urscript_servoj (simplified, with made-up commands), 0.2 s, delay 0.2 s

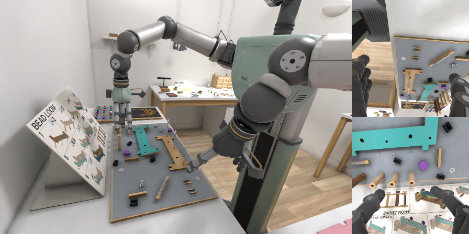R joints 112 27 -125 81 -68 23 60, 616 -219 160, 0 0 -100, 12 99 0, 76, tips 0 -52 145, 23 102 129, 0 42 146, -23 102 129. L joints 103 61 -106 124 -62 16 -31, 429 175 169, -5 -41 -91, 99 -12 0, 126, tips 0 76 145, 23 -74 147, 0 -74 147, -23 -74 147. Torso joints 755. Camera 720 466 456, -43 -82 -37, -90 43 9
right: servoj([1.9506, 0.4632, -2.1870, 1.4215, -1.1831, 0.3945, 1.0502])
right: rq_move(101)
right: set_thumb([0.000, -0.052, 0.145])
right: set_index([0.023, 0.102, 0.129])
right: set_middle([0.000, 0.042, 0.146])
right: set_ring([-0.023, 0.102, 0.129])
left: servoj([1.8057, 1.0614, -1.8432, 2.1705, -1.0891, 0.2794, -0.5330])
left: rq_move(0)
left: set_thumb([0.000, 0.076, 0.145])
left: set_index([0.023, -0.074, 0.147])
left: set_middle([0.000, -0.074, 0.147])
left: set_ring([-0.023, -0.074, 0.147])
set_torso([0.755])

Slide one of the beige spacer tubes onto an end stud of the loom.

right: servoj([1.8960, 0.4423, -2.1939, 1.3712, -1.1520, 0.3753, 1.0359])
right: rq_move(162)
right: set_thumb([0.000, -0.039, 0.145])
right: set_middle([0.000, 0.023, 0.147])
